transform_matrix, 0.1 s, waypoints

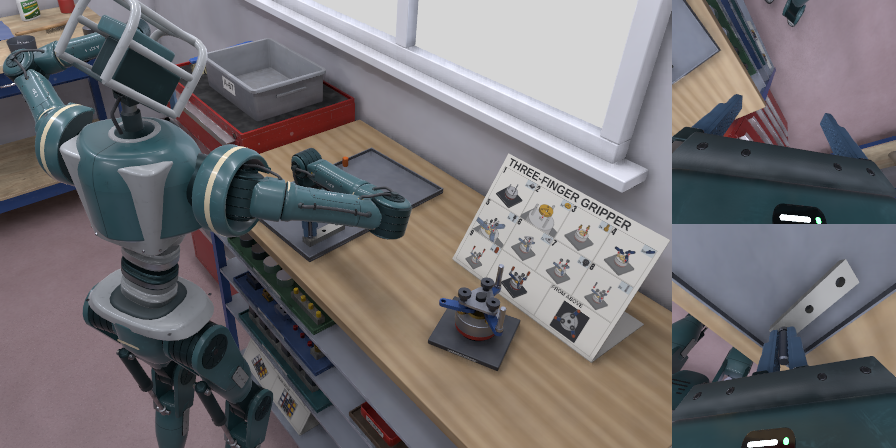R 345 -212 43, 0 0 -100, 57 -82 0, 11. L 331 248 297, 0 0 -100, -42 91 0, 110. Base. Camera -762 -862 1023, 71 37 -60, 45 -89 -1
right matrix: 0.822 0.569 -0.002 0.345 0.569 -0.822 -0.003 -0.212 -0.003 0.001 -1.000 0.043; gripper: 0.011
left matrix: -0.907 -0.422 0.004 0.331 -0.422 0.907 0.000 0.248 -0.003 -0.002 -1.000 0.297; gripper: 0.110
base: 0.000 0.000 0.000

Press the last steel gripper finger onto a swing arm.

right matrix: 0.822 0.569 -0.001 0.344 0.569 -0.822 -0.002 -0.211 -0.002 0.002 -1.000 0.053; gripper: 0.000
left matrix: -0.907 -0.422 0.004 0.330 -0.422 0.907 0.000 0.248 -0.003 -0.002 -1.000 0.298
